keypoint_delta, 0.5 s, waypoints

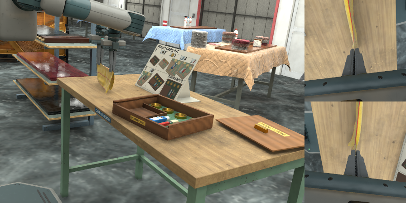R -193 392 1894, 0 100 0, 91 0 42, 2. L -289 391 2077, -1 100 0, -89 0 -46, 2. Base. Camera 526, 2 28 96, 100 -9 0

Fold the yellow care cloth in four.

R500475500503501501495501497 L501476500503500502495500498 B500500500
